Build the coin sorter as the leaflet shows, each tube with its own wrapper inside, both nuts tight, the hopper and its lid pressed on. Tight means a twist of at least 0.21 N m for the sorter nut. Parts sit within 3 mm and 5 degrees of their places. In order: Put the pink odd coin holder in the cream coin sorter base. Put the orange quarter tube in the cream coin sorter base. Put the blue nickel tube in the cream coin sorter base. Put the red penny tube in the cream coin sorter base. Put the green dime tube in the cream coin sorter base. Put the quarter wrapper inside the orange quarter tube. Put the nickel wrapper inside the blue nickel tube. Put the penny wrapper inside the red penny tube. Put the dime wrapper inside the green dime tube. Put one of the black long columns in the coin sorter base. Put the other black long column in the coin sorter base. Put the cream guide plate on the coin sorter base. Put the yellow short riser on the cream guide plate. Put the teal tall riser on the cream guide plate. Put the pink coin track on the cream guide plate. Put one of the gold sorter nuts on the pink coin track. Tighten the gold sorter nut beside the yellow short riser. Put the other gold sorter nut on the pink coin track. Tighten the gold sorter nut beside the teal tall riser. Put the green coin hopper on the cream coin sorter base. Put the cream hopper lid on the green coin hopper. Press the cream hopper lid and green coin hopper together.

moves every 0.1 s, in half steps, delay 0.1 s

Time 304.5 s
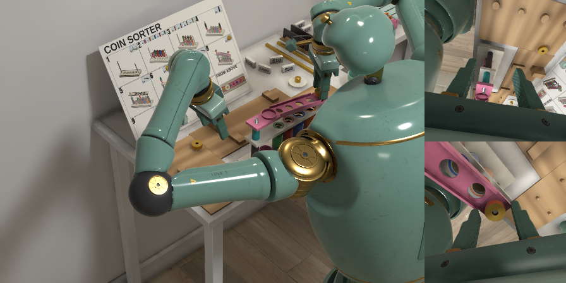C540 R568772632502600499481501598046e622720679 L500756573525594523434499575055e470731496

hold
R502498500500500500497
R502498500
R500500500500500500497
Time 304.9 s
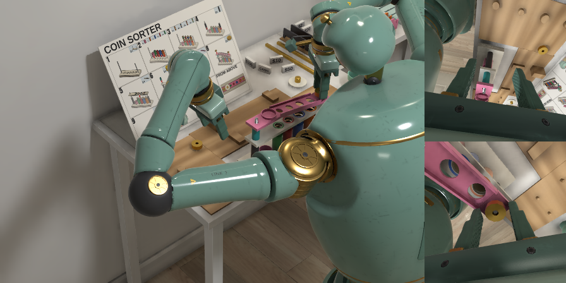C540 R568771632502600499481501598040e622720679 L500756573525594523434499575055e470731496

R500500500
R502498498500500500497
R502498498
R500500500500500500497
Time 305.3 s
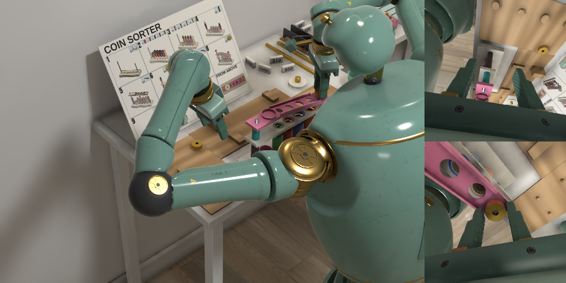C540 R568771632502600499481501598034e622720679 L500756573525594523434499575055e470731496

R500500500
R502500500500500500497
hold
R502498498500500500497
